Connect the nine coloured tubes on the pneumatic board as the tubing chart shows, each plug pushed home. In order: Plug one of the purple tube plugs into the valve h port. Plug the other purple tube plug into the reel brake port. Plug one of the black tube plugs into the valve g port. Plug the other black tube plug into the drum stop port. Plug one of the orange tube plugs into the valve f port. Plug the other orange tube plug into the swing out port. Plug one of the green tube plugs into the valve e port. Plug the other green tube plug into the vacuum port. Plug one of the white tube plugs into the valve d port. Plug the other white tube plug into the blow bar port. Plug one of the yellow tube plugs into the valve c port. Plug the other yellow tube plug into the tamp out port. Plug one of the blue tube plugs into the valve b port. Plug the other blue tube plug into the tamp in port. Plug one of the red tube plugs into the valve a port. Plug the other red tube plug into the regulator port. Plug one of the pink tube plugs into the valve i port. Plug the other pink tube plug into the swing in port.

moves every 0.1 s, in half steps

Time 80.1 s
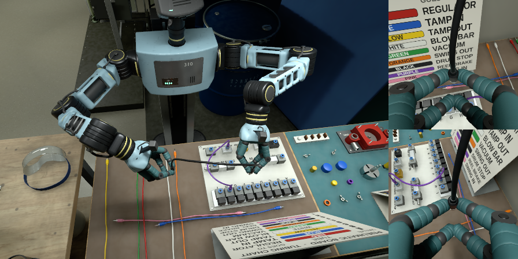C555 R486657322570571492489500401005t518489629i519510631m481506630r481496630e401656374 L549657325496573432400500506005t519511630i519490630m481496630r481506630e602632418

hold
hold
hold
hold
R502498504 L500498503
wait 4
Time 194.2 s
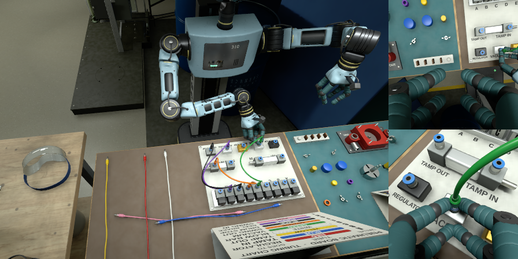C555 R580721389541575447422499437005t519492630i519512631m481505630r481495630e483690406 L629654393500599488400500498017t518517631i519483631m481483631r481517631e659633460

hold
R499496499
hold
hold
R497496500501500501500
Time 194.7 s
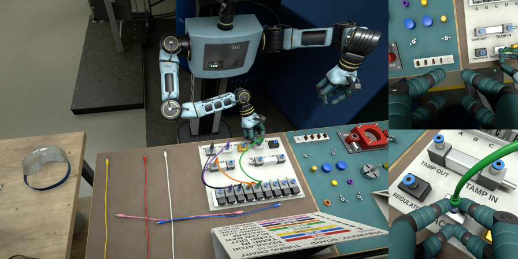C555 R580720389540575448422499438005t518492630i519513631m481505630r481495630e483690406 L629654393500599489400500498017t518517631i519483631m481483631r481517631e659633460

R497494500
hold
R497492500
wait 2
R497498503
hold
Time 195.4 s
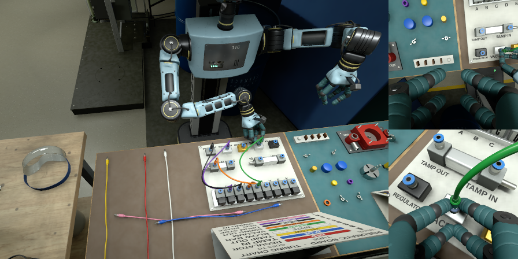C555 R580720389540576449422499437005t518492630i519513631m481505630r481495630e483690405 L630654392500599489400500498017t518517631i519483631m481483631r481517631e659633461

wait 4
Rm500470477
Rm500471477r500531475
Rt501522488i500464477m500473479r500529477
Rt500511495i500481491m500487491r500513491
R497494500t499500500i500501500m500503500r500496501
Rt499498500i500502500m500506501r500493501
R499494499t500496500i500504500m500508501r500492501
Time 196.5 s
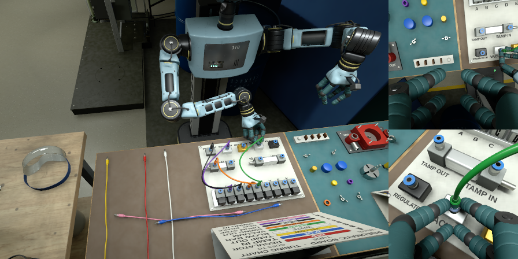C555 R580720389540576449422499437010t518489631i519515632m481509629r481491630e483690405 L629654393500599489400500498017t518517631i519483631m481483631r481517631e659633461

Rt500496499i500504499
R497498500m500504500r500497500
Rt501500500i500499500m500502501
Rt500501500r500501500
Rt500501500m500501501
Rt500499500i500499500m500503501r500499500
R496496504t500497501i500501500m500506502r500495500
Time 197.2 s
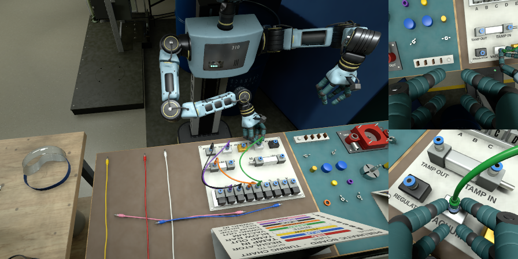C555 R580719389540576449422499438014t518486630i519516631m481511629r481487631e483690405 L629654393500599489400500498017t518517631i519483631m481483631r481517631e659633461

R493490507t500497501m500508503
R486478515m500508503
R480462525503500500500t500498500m500503500
R472442537506500503500t500499500m500500499
R467422545512500508500e508474486
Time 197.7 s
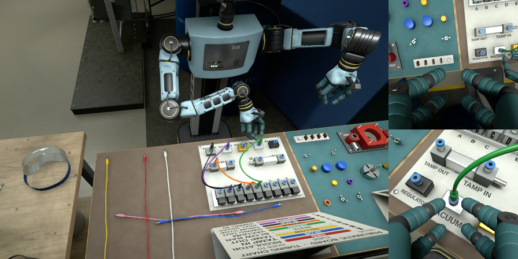C555 R577713393540577450422500437018t518483631i519517631m481518631r481483631e482689405 L629654392500599489400500498017t518517631i519483631m481483631r481517631e659633461

R463402550519500515500e523462481
R461386551525500520500e540452477
R463372550531500526500e553440475
R464364548534500528500e555410469
R468358541534500528500e551380468
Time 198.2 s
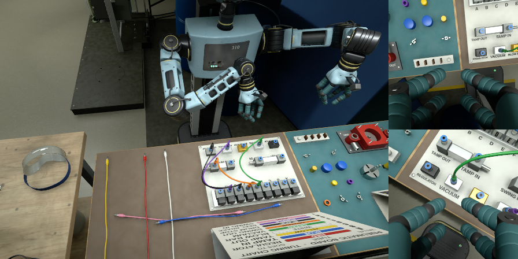C555 R569690402528590465422500438018t518483631i519517631m481517631r481483631e489679401 L629654392500599489400500498017t518517631i519483631m481483631r481517631e659633461

R472356537534500528500e540352471
R477356528535500527500e525336479
R481358523535500527500e514330494
R485374519531500523500e509352505
R491398516523500516500e508386512
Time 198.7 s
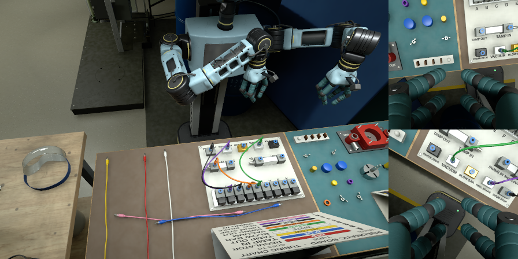C555 R565663407510598486422499437018t518483631i519517631m481517631r481483631e495649397 L629654392500599489400500498017t518517631i519483631m481483631r481517631e659633461

R495432512516500509500e505426513
R497464506
hold
hold
hold
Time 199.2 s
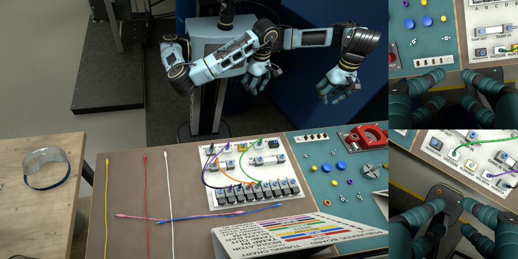C555 R565657408507599491422500437018t518483631i519517631m481517631r481483631e495639399 L629654392500599489400500498017t518517631i519483631m481483631r481517631e659633461

hold
B501497500
B503489500
B506477500
B509465500
B512455500
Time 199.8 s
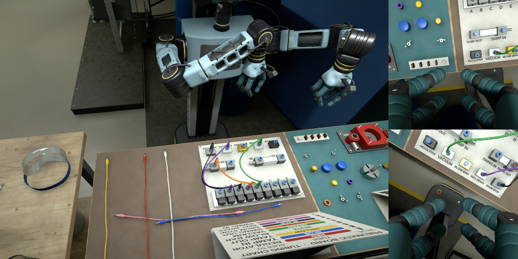C555 R558657405507599491422500437018t518483631i519517631m481517631r481483631e487639395 L622654389500599488400500498017t518517631i519483631m481483631r481517631e651633457

B514446500
B516440500
B517436500
B518434499
B517434499
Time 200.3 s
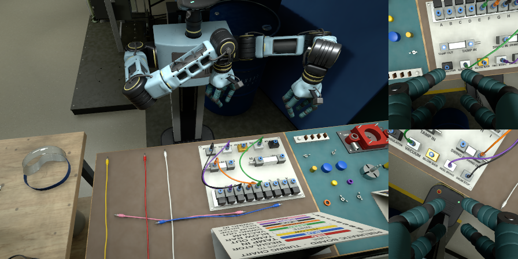C555 R528657392507599491422500438018t518483631i519517631m481517631r481483631e458639382 L592654376500599489400500499017t518517631i519483631m481483631r481517631e621633444

B517437500
B515442500
B514448500
B511457500
B509467500
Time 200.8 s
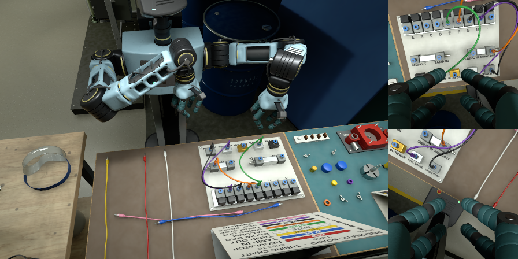C555 R499657379508599491422501438018t518483631i519517631m481517631r481483631e431639370 L564653363500599489400500499017t518517631i519483631m481483631r481517631e594633432

B506478500
hold
hold
hold
hold
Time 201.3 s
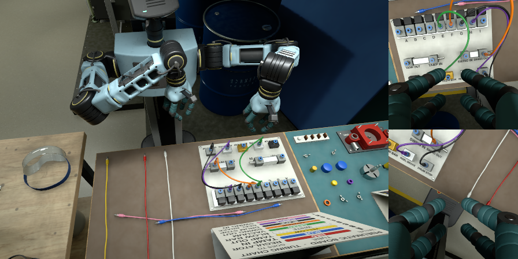C555 R495657377507599491422500438018t518483631i519517631m481517631r481483631e425639367 L560654361500599489400500499017t518517631i519483631m481483631r481517631e589633429

hold
hold
hold
hold
hold
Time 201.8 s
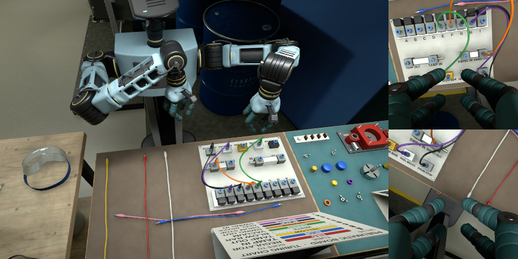C555 R495657377508599491422501438018t518483631i519517631m481517631r481483631e425639367 L559654361500599489400500499017t518517631i519483631m481483631r481517631e589633429

R483500498499494499500e476496497 L483500504503500500500
R461504489500488497500e449492494 L459500503506500500500
R427506476500476494500e401486493 L424502503511498500500
R397510468500466492500e364482500 L393502505516498501500
R375512462498458490500e335484514 L370504506521498500500e451462438
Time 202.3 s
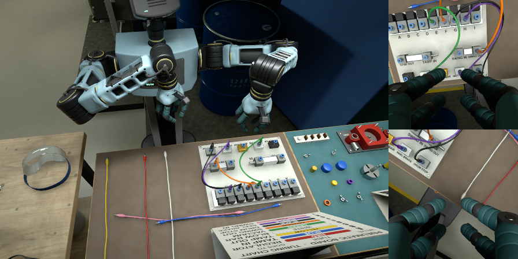C555 R487658374511599492429502430018t518483631i519517631m481517631r481483631e413637366 L551654361500600493400500498017t518517631i519483631m481483631r481517631e586630425

R365514458498454490500e324492529 L357504508523498502500e438452435
R361514456500450489500e333516540 L352504508526496502500e428452431
R362514455500450489500e346538546 L352506508524496503500
R361516454500450489500 L352506508524496503500
R362516452498450490500 L352508508524496503500
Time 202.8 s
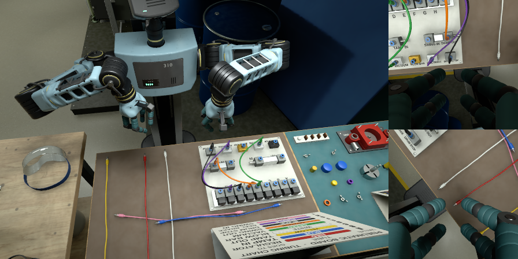C555 R460661364522598496457506410018t518483631i519518631m481517631r481483631e380641373 L522655362500599510400500496017t518517631i519483631m481483631r481517631e572622411

R362516452498450490500 L353510506524496503500
R362516452498450490500 L359518506524496503500
R366516453498450490500 L376538505523496502500
R373518455497450489500 L394562506523496502500
R398522461497450489500 L420592505521498503500e441536454
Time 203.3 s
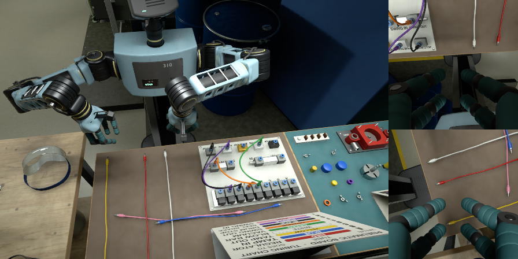C555 R433664354530595504491507401018t518483631i519518631m481517631r481483631e360650387 L495661363499596527400501493017t518517631i519483631m481483631r481517631e553621397

R424526468497450492500 L439614504521498503500
R455530478497450492500 L453630503521496503500
R479534484497450492500 L459636503521496503500
R495538490497450489500 L460638502521496503500
R501538493497450489500e504510493 L461638505519496503500
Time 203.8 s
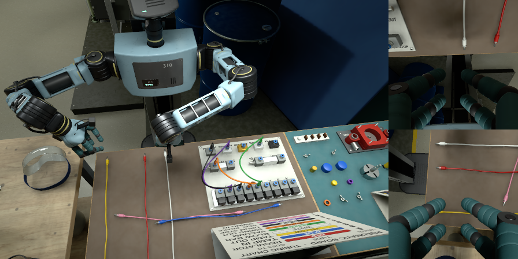C555 R423671349534593513526504403018t518483631i519518631m481517631r481483631e357654391 L484685364497591542400501491017t518517631i519483631m481483631r481517631e545633389

R504538493497452489500 L465632506516498504500
R505534494498454490500 L473624508511498502500
R506528497498464493500 L484612512
R504520498498472493500 L493598513e487546491
L498576514e496532496
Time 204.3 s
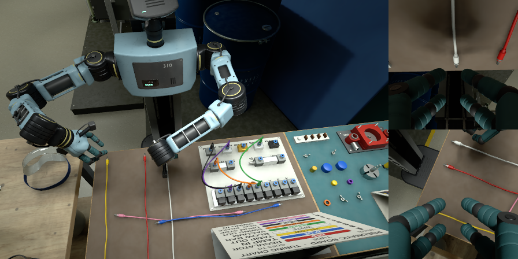C555 R423677348535591523553501415018t518483631i519518631m481517631r481483631e358656390 L478710365496587550400501490017t518517631i519483631m481483631r481517631e540647385

L500552511e496524496
L500530508e499514499
L502514504500500500500e497506500
hold
hold
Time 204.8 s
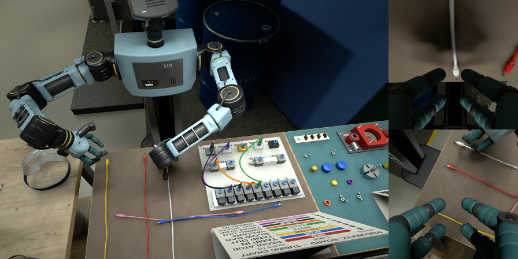C555 R423678348536590524556500417018t518483631i519518631m481517631r481483631e358657389 L478717366495587550400500490017t518517631i519483631m481483631r481517631e539650384

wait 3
R504498504 L503498503
R506498503 L506498503
hold
hold
L503500503
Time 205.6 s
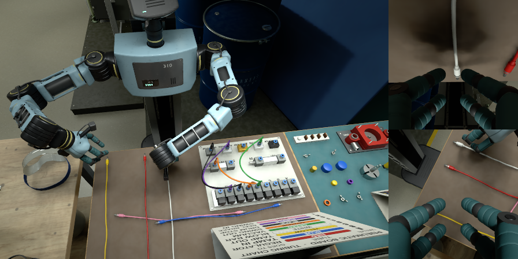C555 R424678348536590523556500417018t518483631i519518631m481517631r481483631e358657389 L478717366496587550400500490017t518517631i519483631m481483631r481517631e540649384

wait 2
L496516513500494500500t500496500i500504500m500504500r500496500
L494532521500490503500
L491546530500486503500t500496500i500504500m500504500r500496500
L493546531499486501500t500496500i500504500m500504500r500496500
L494536527500490500500t500495498i500508497m500508497r500492497
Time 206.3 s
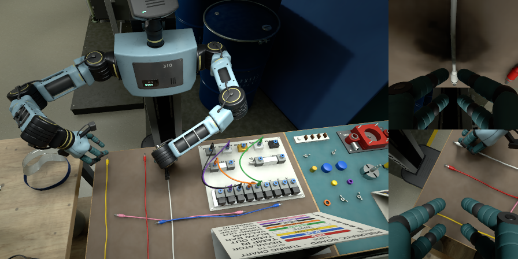C555 R424678348536590524556500417018t518483631i519518631m481517631r481483631e358657389 L477723370492587549401500484008t518512631i519488631m481487631r481513631e542652385

L497522524t500499500i500502500m500502500r500498500
R502500504 L498510523t500495498i500509497m500509497r500491497
L498504523t500502501i500498501m500498501r500503501
L498500526t500496499i500506498m500506498r500494498
L496500531t500502502i500496502m500497502r500503502
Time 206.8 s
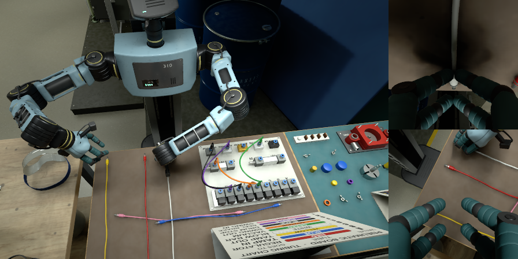C555 R424678348536590523556500417018t518483631i519518631m481517631r481483631e358657389 L476726374491587549402500482000t518509630i519493629m481493630r481508629e543653385

L495498541t501500500i500501500m500501500r500499500
L492498553t500497499i500506498m500506498r500495498
L491500563t500501501i500499501m500499501r500501501
L490500564t500501501m500498501
L491500557
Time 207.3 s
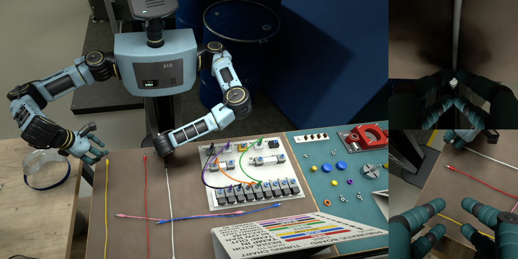C555 R424678348536590524556500417018t518483631i519518631m481517631r481483631e358657389 L474726384491587549402500482000t518509631i519493630m481492631r481508631e545652385

L493498546m500500501
L497498527509500502500t500499500
L501498514516500504500i500500501m500501500
L503498503526500505500t500501500i500498501m500498500r500502500
L503498497531500507500t500505500i500494500m500494500r500505500
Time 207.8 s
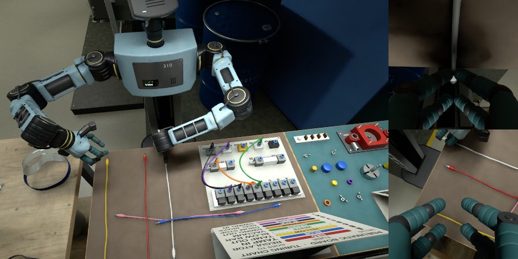C555 R424678348536590523556500417018t518483631i519518631m481517631r481483631e358657389 L473726389490583555402500482001t519509631i519492631m481492631r481509631e546654386

L503498494533500506500t500508500i500491500m500491500r500507500
L503498494531500507500r500506500
L501498499521500503500r500504500
hold
hold
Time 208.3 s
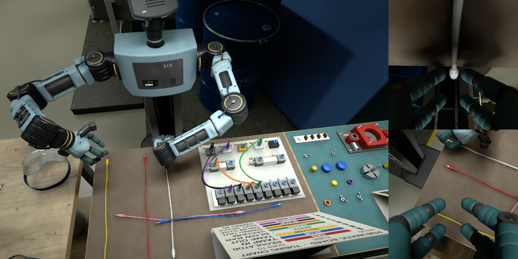C555 R424678348536590523556500417018t518483631i519518631m481517631r481483631e358657389 L473725388487571569402500482018t519517631i519483631m481483631r481516631e544660385

hold
hold
L500502508
L499504516e500498500
L498508520e500500500
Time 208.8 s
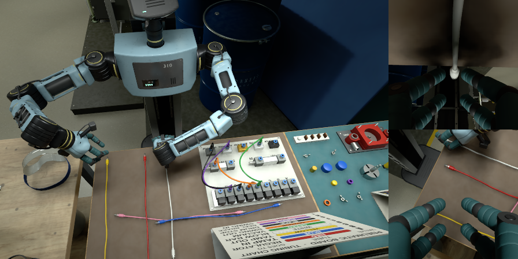C555 R424678348536590524556500417018t518483631i519518631m481517631r481483631e358657389 L473725389487571569402500482018t519517631i519483631m481483631r481517631e544660385

L498510517e496500499
hold
hold
hold
Lt500495500i500505500m500506500r500495500
